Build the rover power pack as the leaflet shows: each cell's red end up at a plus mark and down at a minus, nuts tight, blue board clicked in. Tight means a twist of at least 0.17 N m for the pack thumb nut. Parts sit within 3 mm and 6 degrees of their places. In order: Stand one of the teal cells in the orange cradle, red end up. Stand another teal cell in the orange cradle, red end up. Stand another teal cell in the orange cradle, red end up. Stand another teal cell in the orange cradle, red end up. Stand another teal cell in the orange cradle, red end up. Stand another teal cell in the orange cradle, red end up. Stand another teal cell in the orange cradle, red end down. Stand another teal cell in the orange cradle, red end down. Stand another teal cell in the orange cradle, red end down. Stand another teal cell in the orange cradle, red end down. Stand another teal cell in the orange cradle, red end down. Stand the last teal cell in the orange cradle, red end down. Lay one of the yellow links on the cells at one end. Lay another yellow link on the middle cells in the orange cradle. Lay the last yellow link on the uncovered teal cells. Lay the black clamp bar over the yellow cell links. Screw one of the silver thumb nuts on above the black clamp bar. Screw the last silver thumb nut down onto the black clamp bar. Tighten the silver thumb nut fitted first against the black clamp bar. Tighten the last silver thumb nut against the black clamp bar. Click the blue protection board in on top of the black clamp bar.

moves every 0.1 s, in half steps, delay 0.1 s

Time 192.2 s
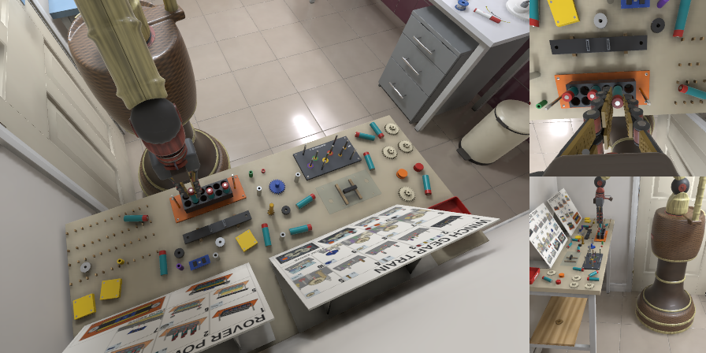C561 R451667332500600500407500462016e418521398

hold
hold
R498500500
R498502500
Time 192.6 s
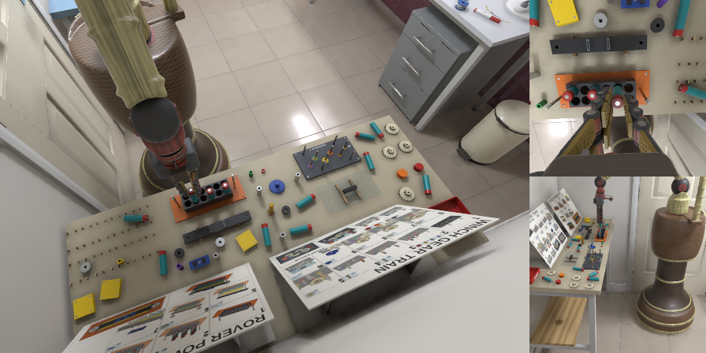C561 R451667332500600500407500462016e418521398

R498506500
R500508502
R500508502
R498508502
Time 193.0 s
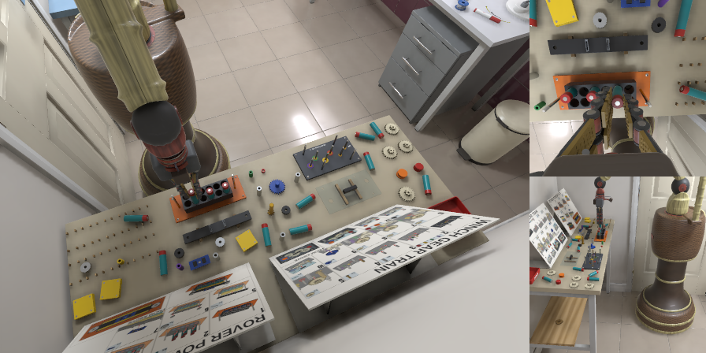C561 R451669331500600500407500462016e419522397

R498508502
R498510502
R498508502
R498506502500498500510
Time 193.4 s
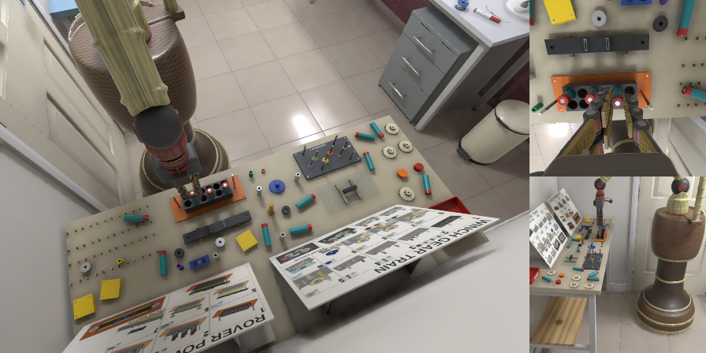C561 R451671331500600500407500462016e419523396

R500502502500498500507
hold
hold
hold
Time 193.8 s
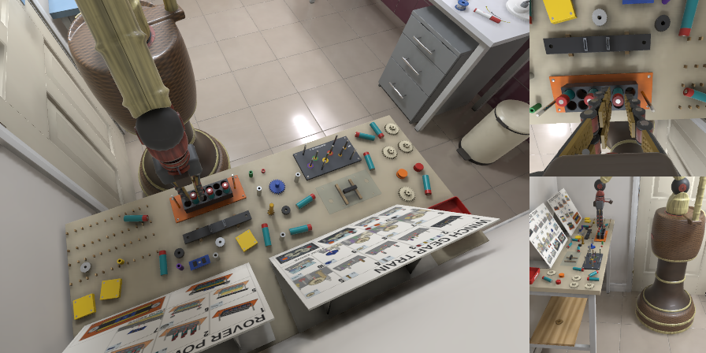C561 R451672332500600500408500462023e420524395

hold
hold
hold
R504480497
R515464494498492500504
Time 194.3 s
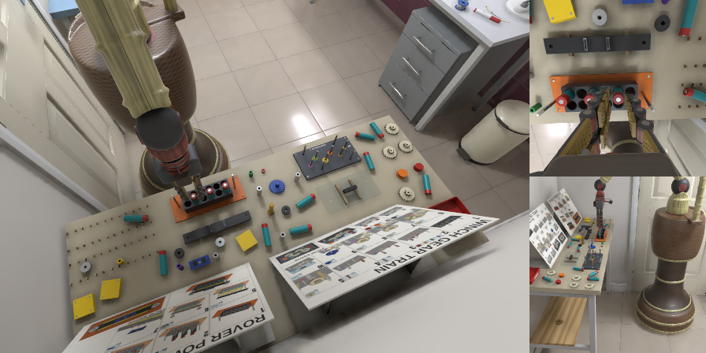C561 R451672332500600500408500462023e420524395

R534462484496468499500
R549478480496442501500
R556490475496424501500
R556496475494414501500
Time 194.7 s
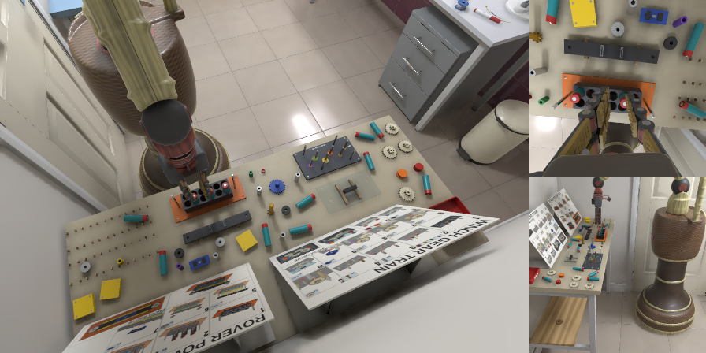C561 R457666329500600498418499443027e422523396

R549498478492412503500
R545496480492412503500
R545494480491410505500
R543494479491410505500
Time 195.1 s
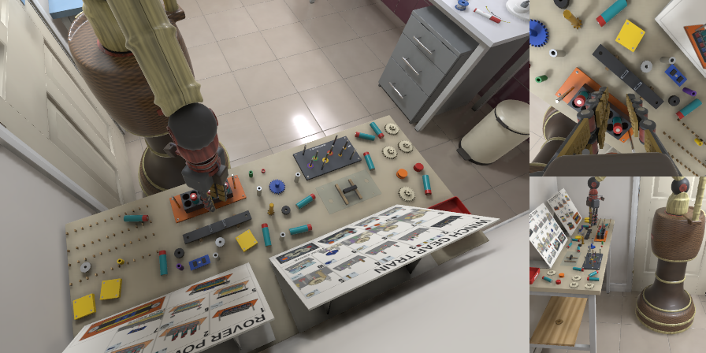C561 R469666324500600493467494406027e427526395

R543496479491412507500
R543498479491412509500
R543496479491412509500
R545498482491410509500
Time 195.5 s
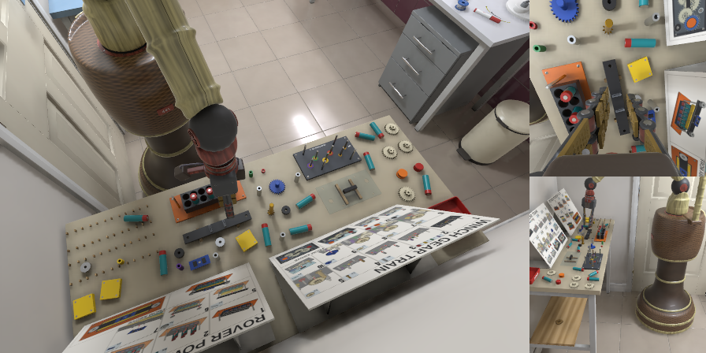C561 R478666319501599488531488406027e432529395

R545494480491412511500
R545496482490412513500
R549496480490412513500
R549500480490414513500
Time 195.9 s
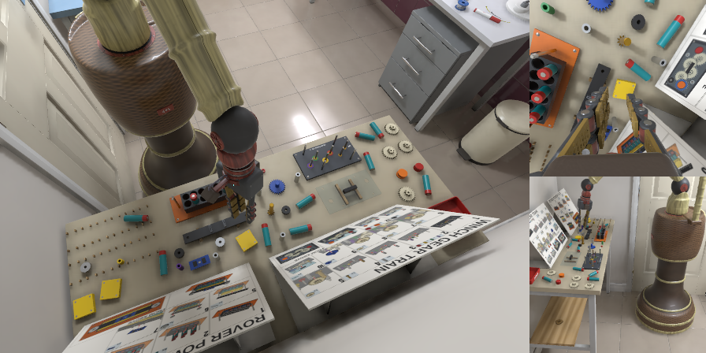C561 R489666314502598482586489451027e438533393

R553506477490416513500
R549516478490422513500
R534528486492442511500
R517532494493462507500
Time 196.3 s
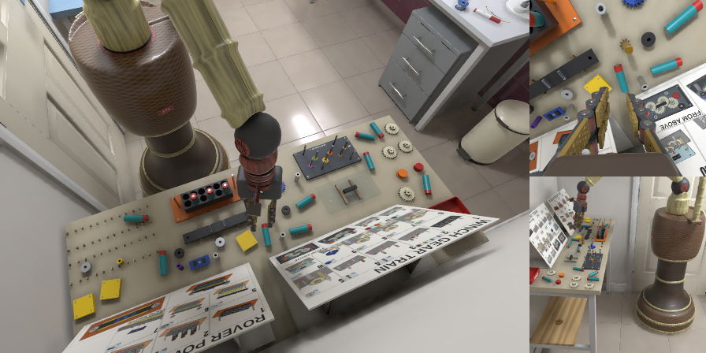C561 R499668310504598478600496501027e443537392

R502522500496482503500
R496506501498494500500
hold
hold
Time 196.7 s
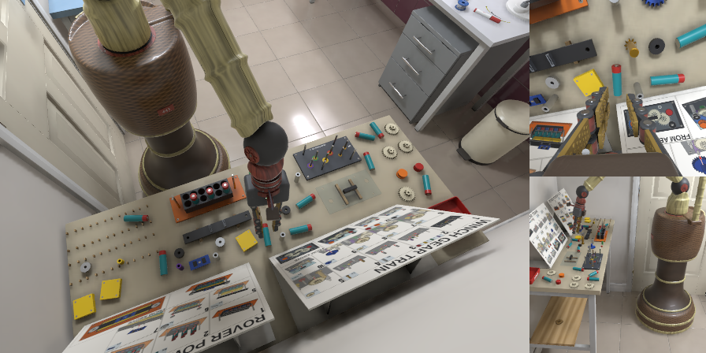C561 R502673309504597476598500519027e445541391

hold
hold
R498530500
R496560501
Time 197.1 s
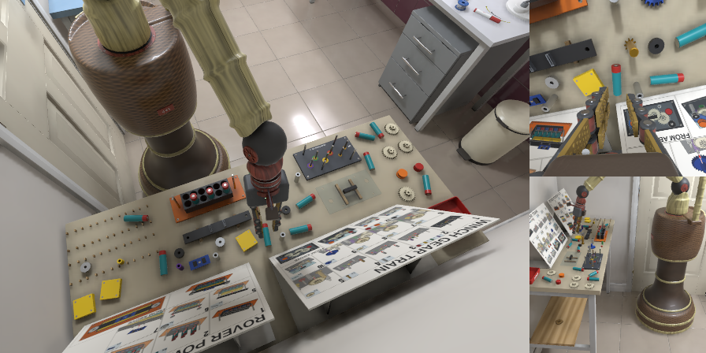C561 R502674309504597476598500518027e445541391

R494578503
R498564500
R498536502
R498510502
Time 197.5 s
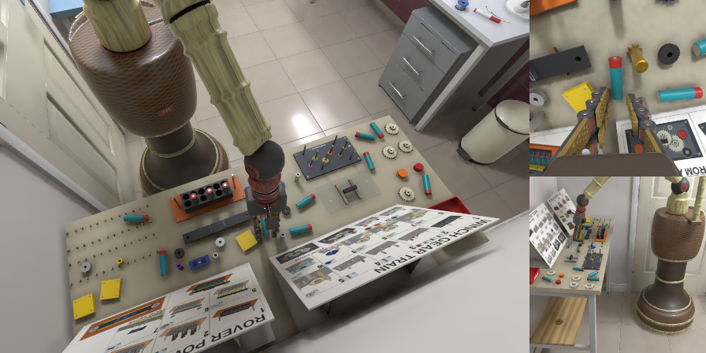C561 R502689309504597476598500518027e448550387

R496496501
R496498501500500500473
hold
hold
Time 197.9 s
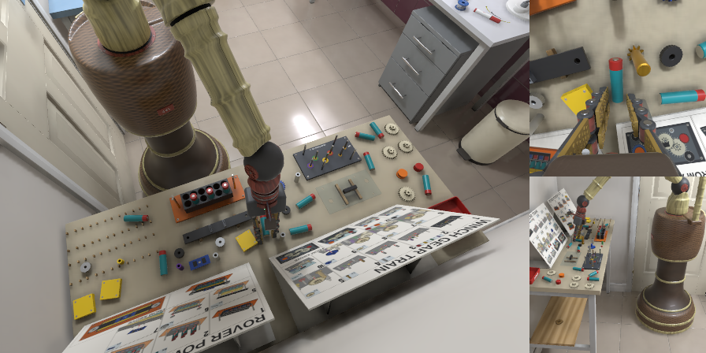C561 R502689309504597476598500518027e448550387

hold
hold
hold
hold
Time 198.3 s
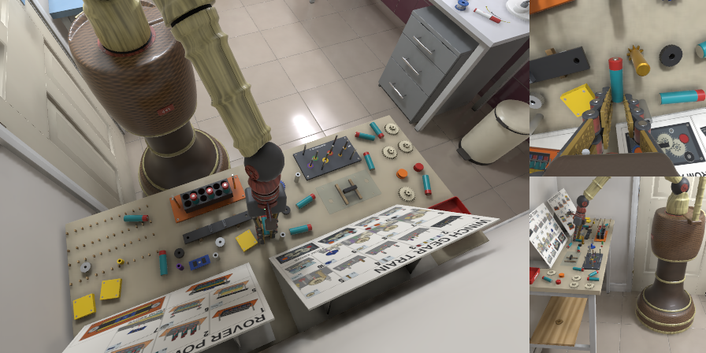C561 R502689309504597476598500518018e448550387

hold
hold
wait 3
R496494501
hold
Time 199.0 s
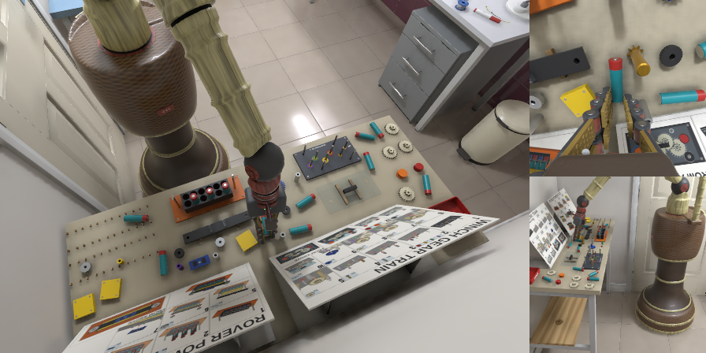C561 R502689309504597476598500518017e448550387

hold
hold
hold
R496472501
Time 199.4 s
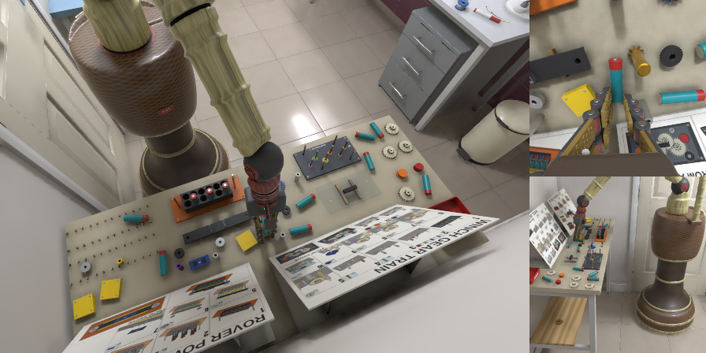C561 R501689309504597476598500518017e448550387

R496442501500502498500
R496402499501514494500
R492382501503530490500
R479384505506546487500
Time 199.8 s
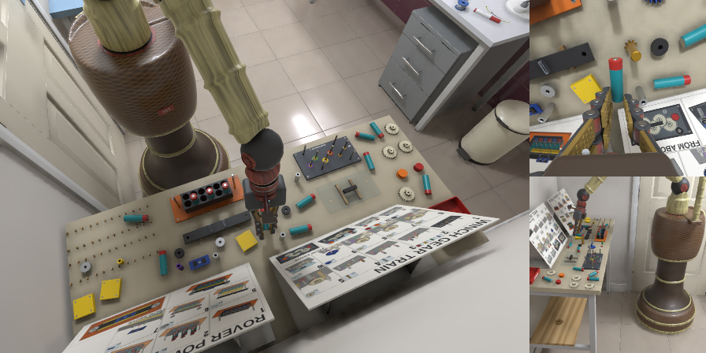C561 R501675309505597476599497512017e445543390

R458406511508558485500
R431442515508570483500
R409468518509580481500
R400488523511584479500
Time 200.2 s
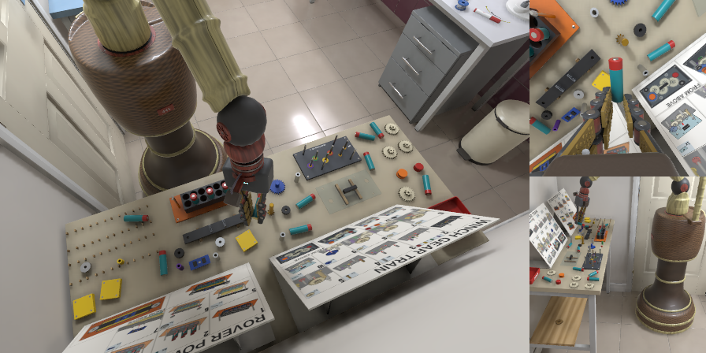C561 R489659312507597478591485461017e434527396

R402492523511586479500
R404496524511588479500
R408494524511588479500
R410494525509588479500
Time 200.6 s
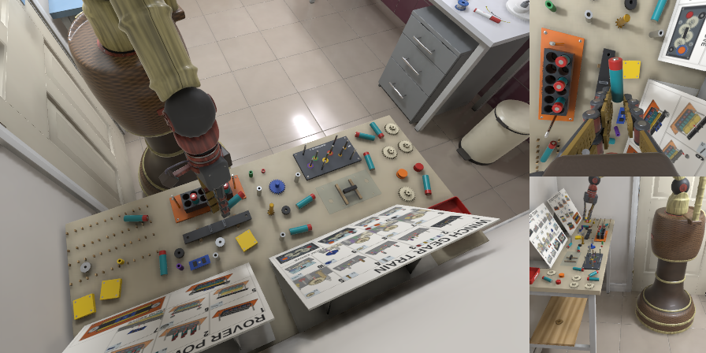C561 R469658317509597480547478414017e422520400

R414494523505586478500
R420498524492576471500
R428498523474566464500
R432500527465562459500
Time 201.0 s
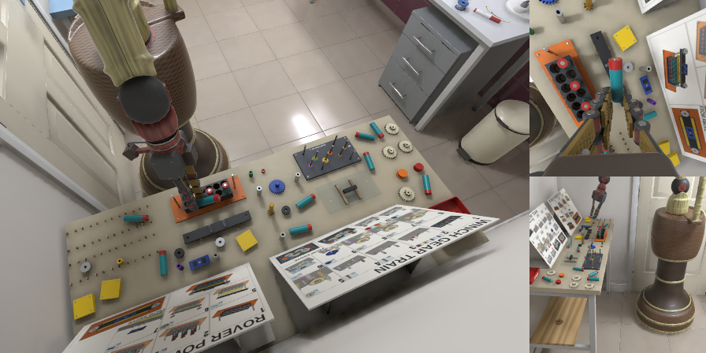C561 R453658321516593467489469406017e412514407

R436500526463560457500e467492538
R434502524464556453500e473502521
R431502521466552449500
R435504522468548449500
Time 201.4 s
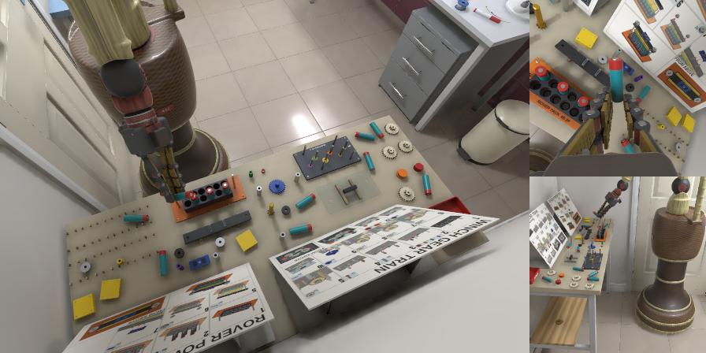C561 R441658326524577440446459426017e406513414

R439504516470542452500
R447514501472538454500
R455526486472534454500
R464548497474528454500
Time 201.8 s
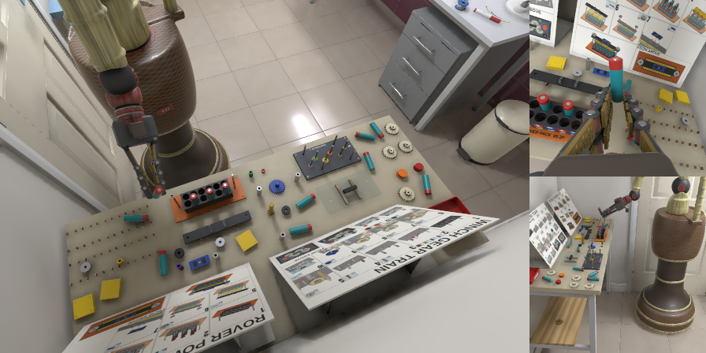C561 R428661327526550417413474457017e403525407

R467564520474524454500
R478572529475518458500
R489570525478512465500
R498570514487504478500
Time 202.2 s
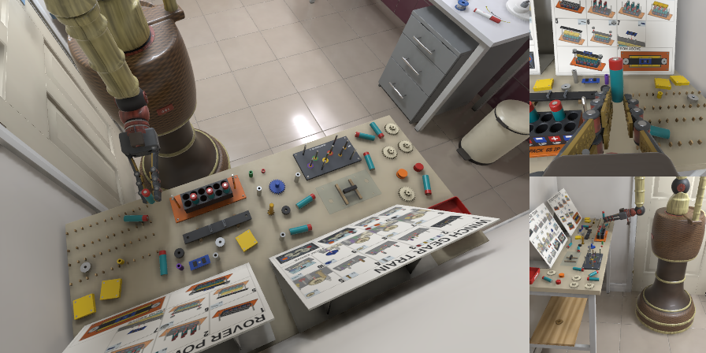C561 R423674330525530408404494472017e405544396

R501564508493502489500
R499540504
hold
R500498502
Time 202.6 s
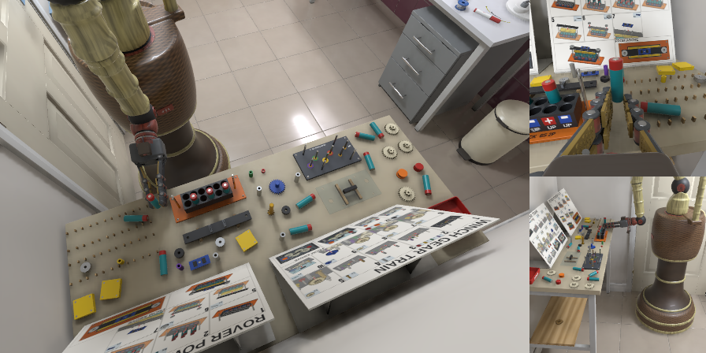C561 R423685331526524406404500474017e407564389

hold
hold
hold
R500498500
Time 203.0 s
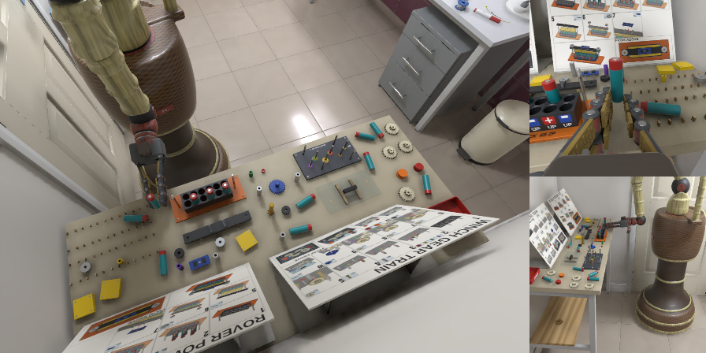C561 R423685331526524406404500473017e407564389

R502498500
hold
hold
hold
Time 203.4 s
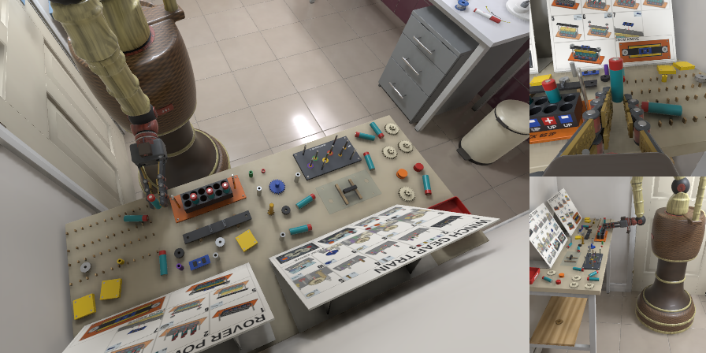C561 R424685331526524406404500473017e408564389

R498492500514498504500
R500486500529498508500
R500480498541500511500
R500480498547500514500
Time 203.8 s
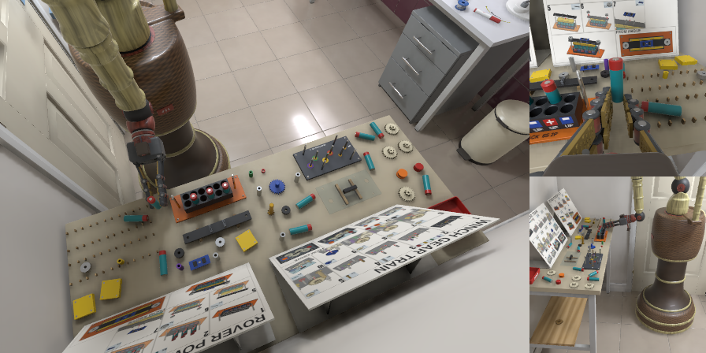C561 R424683331525541412404500473017e406550392

R501482496553500515500
R501482494558500518500
R501486494562500518500
R501488492564500518500
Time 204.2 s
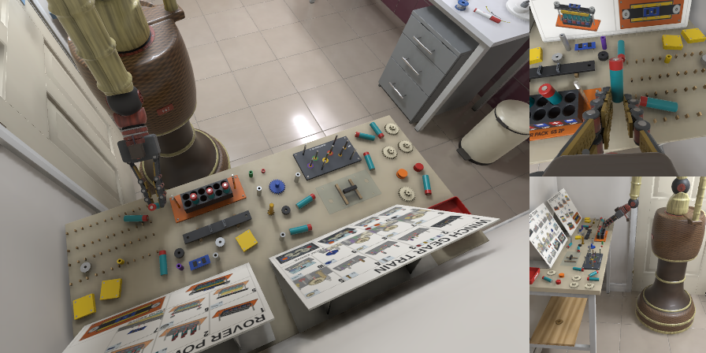C561 R424681330519570431404500473017e405533398

R501494492566500519500
R501498490566500519500
R502504488564500518500
R502508488560500516500
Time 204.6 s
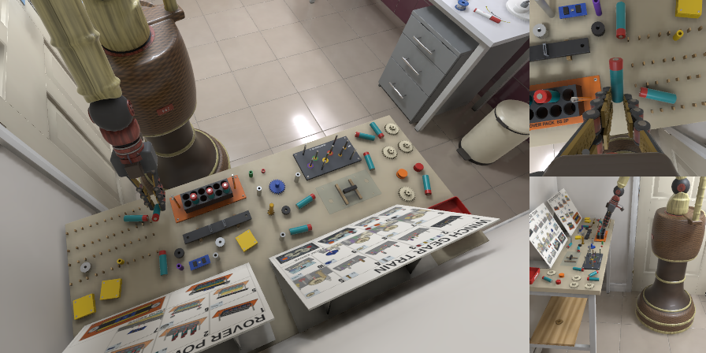C561 R425681328507597476404500472017e405523395

R502514488554502515500
R501516490551502515500
R501518494543500514500
R501516494535500511500
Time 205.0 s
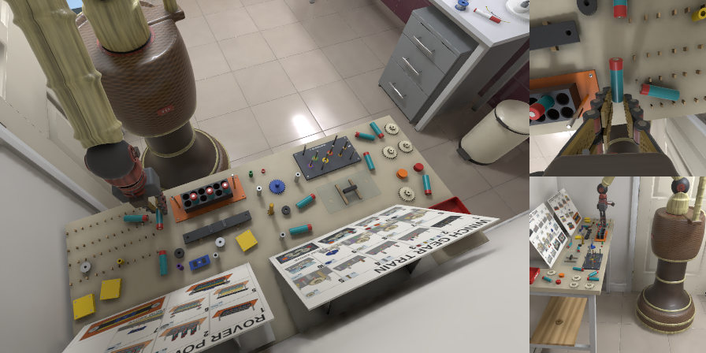C561 R425685325496599512404500473017e409533381

R500510498522500505500
hold
R499496504498500500500
hold
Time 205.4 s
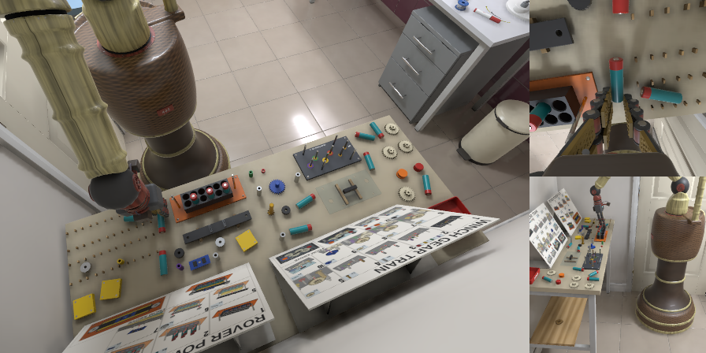C561 R425686325494597522404501473017e410539377

R502498502
hold
hold
R500498502
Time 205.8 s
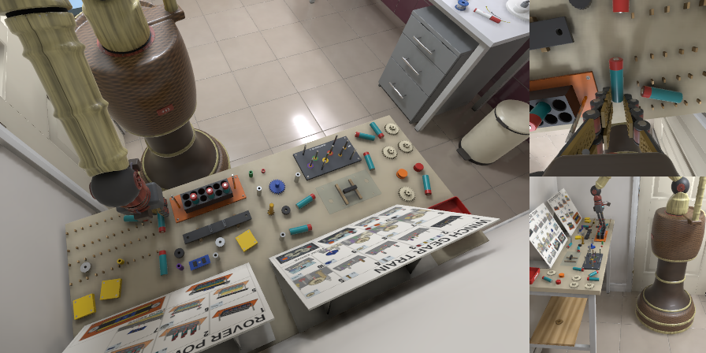C561 R425687325494597521404500473017e411538377

R500502502
R500506502
R500506502
R500506502
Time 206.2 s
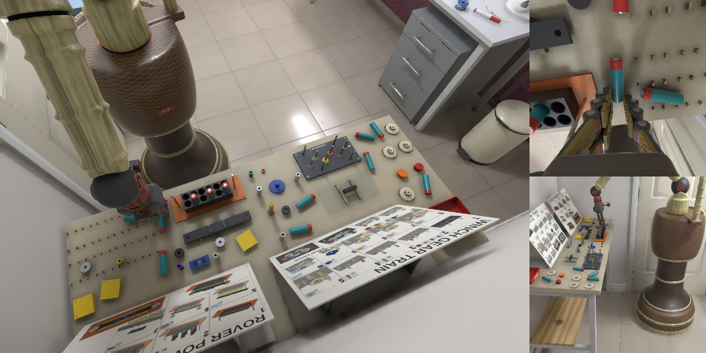C561 R425688325494598521404500473017e411539376

R500506502
R500504502
R500496502
hold
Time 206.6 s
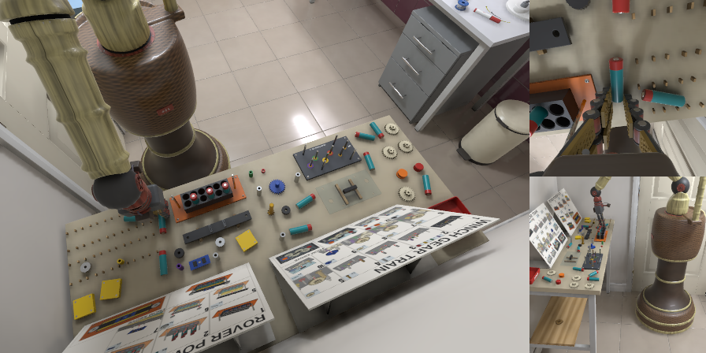C561 R425689325494598521404500473017e411540376

hold
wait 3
R500496502500500500510
R500496502500500500508
hold
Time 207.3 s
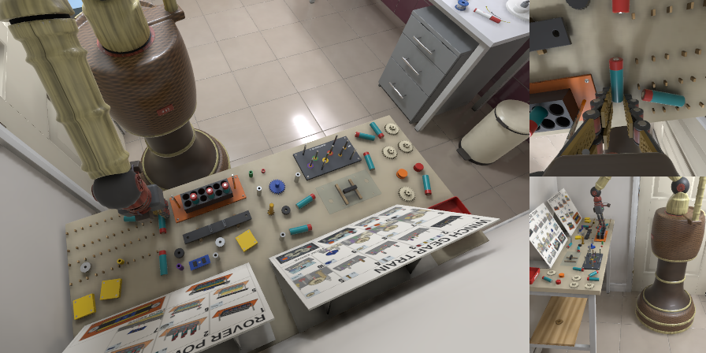C561 R425689325494597521404500473017e411540376

hold
hold
hold
R502496498502500500500
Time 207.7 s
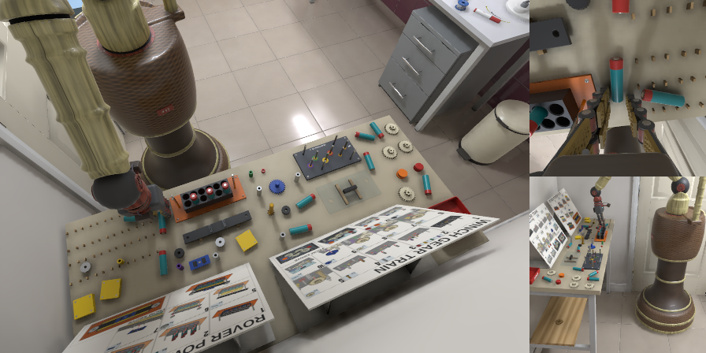C561 R425689325494598521404500473025e411540376

R506492485504500501500
R510492473
R510496467
R508500473
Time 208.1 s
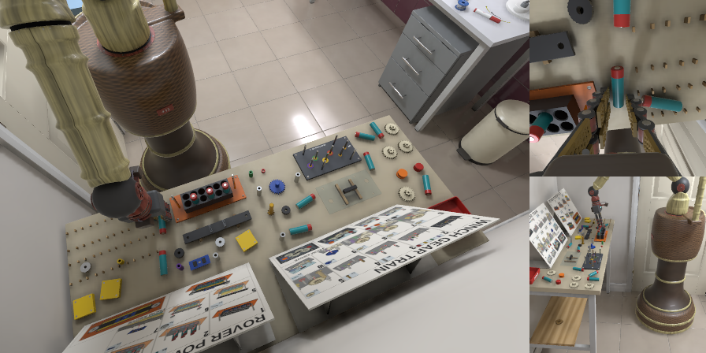C561 R427688321494597523404500473025e411542374

R504498484500500500500
hold
hold
hold
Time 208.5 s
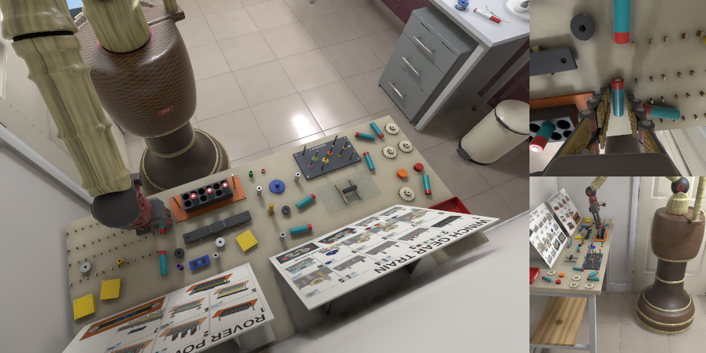C561 R427688318494597524404500473025e412544372

hold
hold
R499496504
hold
hold
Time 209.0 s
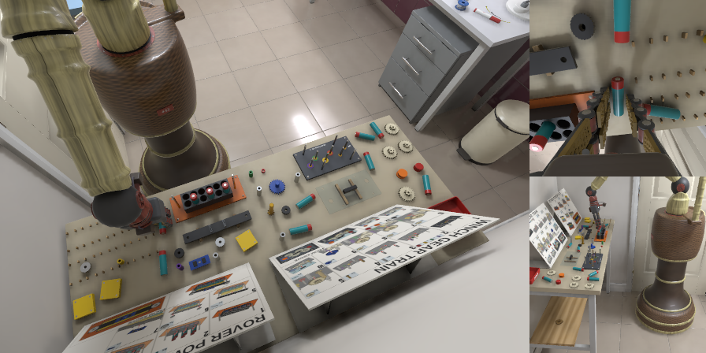C561 R427688318494597524404500473025e412544372

hold
R502496502500500500475
hold
hold
hold
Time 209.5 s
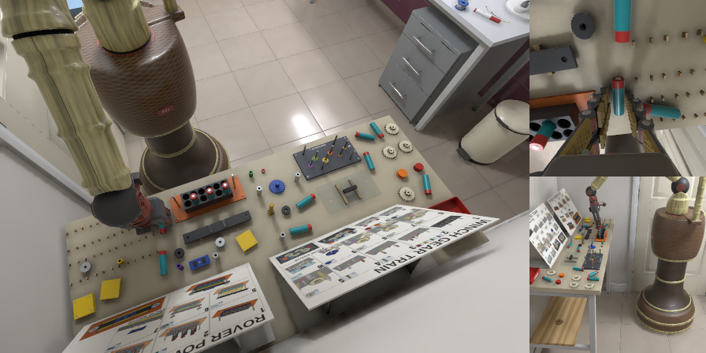C561 R427688318494597524404500473019e412544372

hold
hold
hold
hold
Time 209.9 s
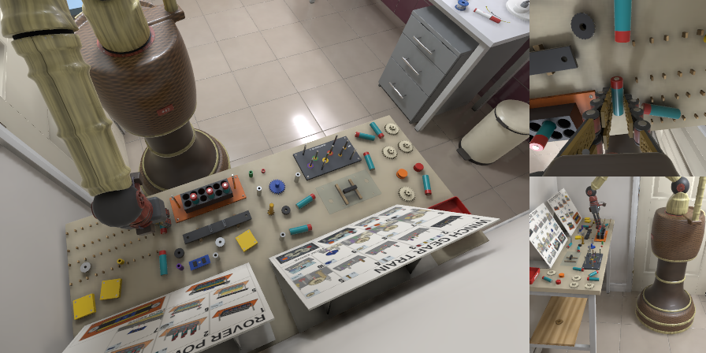C561 R427688318494597524404501473017e412544372

R499492506494500499500
R496482514480500495500
R495470522467500492500
R494462528457500488500
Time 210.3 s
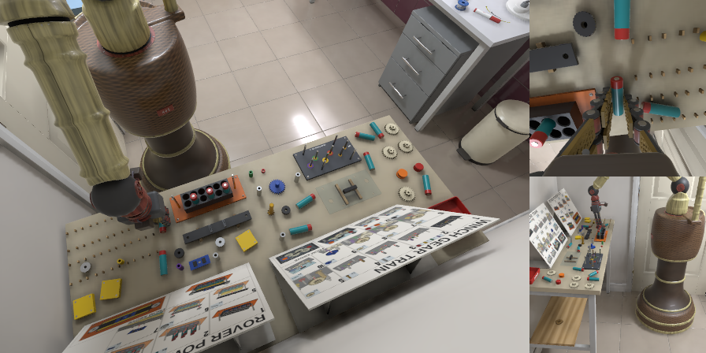C561 R427687319496599515404500473017e411540375

R494464529451500486500
R494470529446500485500
R494474529442500484500
R494480528440498482500
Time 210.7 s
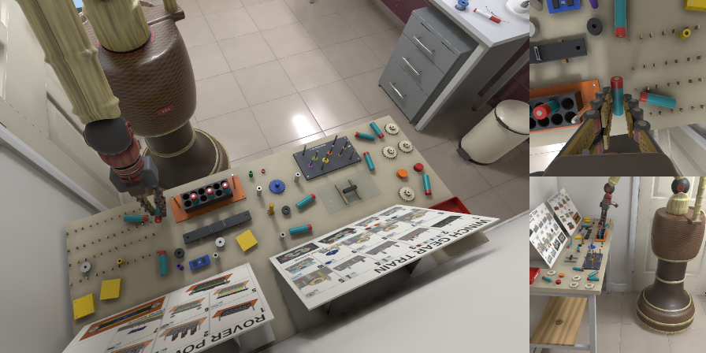C561 R425680325507596473404499473017e405523396

R495488526438498482500
R493496521436500482500
R493502519436500482500
R496508516438500482500
